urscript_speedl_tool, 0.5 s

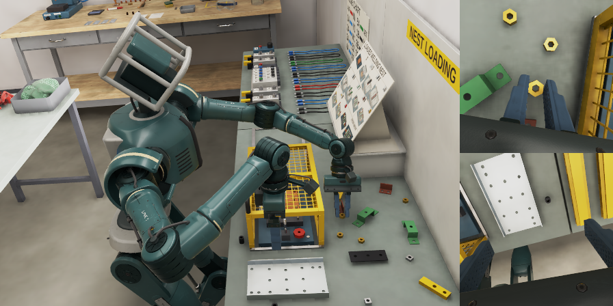R 36 721 814, 0 100 0, -11 0 -99, 110. L 258 942 1105, -5 92 -40, -99 -1 12, 19. Base. Camera 986, -6 52 85, 99 11 0

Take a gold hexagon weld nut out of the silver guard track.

speedl(in_tool([0.000, 0.000, 0.000, 0.00, 0.00, 0.00]), a=5) # right
rq_move(0) # right
speedl(in_tool([-0.010, -0.001, 0.024, 0.00, 0.02, 0.00]), a=5) # left
rq_move(225) # left
set_base([0.000, 0.000, 0.000])
